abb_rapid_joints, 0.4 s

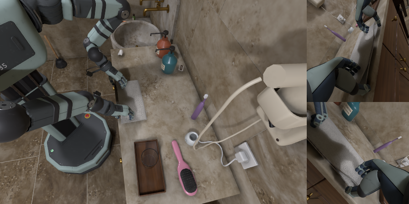R joints 88 -12 52 86 26 30 -45, 417 165 18, 3 3 -100, 69 72 4, 47, tips 13 10 105, 18 70 106, 4 70 105, -10 69 102. L joints 66 64 17 139 -85 55 -130, 269 296 18, 4 2 -100, -98 -18 -4, 47, tips 13 -10 105, 18 -69 105, 3 -70 105, -11 -69 102. Torso joints 805. Camera 698 -87 737, -24 48 -84, 84 54 7
T_ROB_R: MoveAbsJ [88.1,-11.8,52.4,86.0,26.4,29.6,-44.5], vmax, fine, tool0;
T_ROB_R: g_MoveTo 47.3;
T_ROB_R: Set_thumb [12.6,9.7,104.6];
T_ROB_R: Set_index [17.7,69.6,105.5];
T_ROB_R: Set_middle [3.7,69.6,105.0];
T_ROB_R: Set_ring [-10.2,68.5,102.2];
T_ROB_L: MoveAbsJ [65.8,64.3,17.5,139.1,-85.3,54.8,-129.6], vmax, fine, tool0;
T_ROB_L: g_MoveTo 47.2;
T_ROB_L: Set_thumb [12.7,-9.6,104.8];
T_ROB_L: Set_index [17.5,-69.1,105.3];
T_ROB_L: Set_middle [3.4,-69.6,105.0];
T_ROB_L: Set_ring [-10.6,-68.8,102.3];
Set_torso [804.8];

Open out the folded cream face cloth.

T_ROB_R: MoveAbsJ [88.7,-10.0,51.1,85.2,24.5,27.4,-46.2], vmax, fine, tool0;
T_ROB_R: g_MoveTo 36.6;
T_ROB_R: Set_thumb [12.6,14.7,104.6];
T_ROB_R: Set_index [17.7,64.0,105.5];
T_ROB_R: Set_middle [3.8,64.0,104.9];
T_ROB_R: Set_ring [-10.2,63.5,102.2];
T_ROB_L: MoveAbsJ [67.5,60.7,19.8,138.2,-83.5,60.0,-127.5], vmax, fine, tool0;
T_ROB_L: g_MoveTo 36.9;
T_ROB_L: Set_thumb [12.7,-14.3,104.8];
T_ROB_L: Set_index [17.4,-63.6,105.3];
T_ROB_L: Set_middle [3.4,-64.3,104.9];
T_ROB_L: Set_ring [-10.6,-63.7,102.3];
